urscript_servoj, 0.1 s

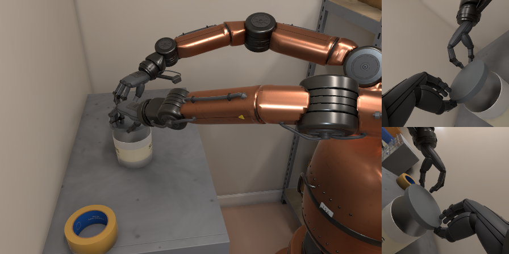R joints 39 66 51 55 -4 33 -75, 715 -243 153, 38 29 -88, 67 57 48, 17, tips 13 25 105, 18 54 106, 3 54 105, -10 54 102. L joints -4 72 28 55 -28 6 -24, 716 -131 159, 37 -31 -88, -65 59 -48, 17, tips 12 -24 105, 18 -54 105, 3 -54 105, -10 -55 102. Torso joints 180. Camera 636 587 617, -11 -83 -55, -99 14 -1
servoj([0.6747, 1.1518, 0.8933, 0.9512, -0.0690, 0.5838, -1.3120]) # right
rq_move(202) # right
set_thumb([0.013, 0.025, 0.105]) # right
set_index([0.018, 0.054, 0.106]) # right
set_middle([0.003, 0.054, 0.105]) # right
set_ring([-0.010, 0.054, 0.102]) # right
servoj([-0.0773, 1.2540, 0.4919, 0.9639, -0.4814, 0.0997, -0.4181]) # left
rq_move(201) # left
set_thumb([0.012, -0.024, 0.105]) # left
set_index([0.018, -0.054, 0.105]) # left
set_middle([0.003, -0.054, 0.105]) # left
set_ring([-0.010, -0.055, 0.102]) # left
set_torso([0.180])

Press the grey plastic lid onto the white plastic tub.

servoj([0.7524, 1.1766, 0.9680, 1.0722, -0.0712, 0.4733, -1.4218]) # right
rq_move(249) # right
set_thumb([0.018, 0.030, 0.104]) # right
servoj([-0.0466, 1.2499, 0.4776, 1.0820, -0.5090, -0.0792, -0.4358]) # left
rq_move(250) # left
set_thumb([0.017, -0.029, 0.103]) # left
set_index([0.018, -0.054, 0.106]) # left
set_ring([-0.010, -0.054, 0.102]) # left
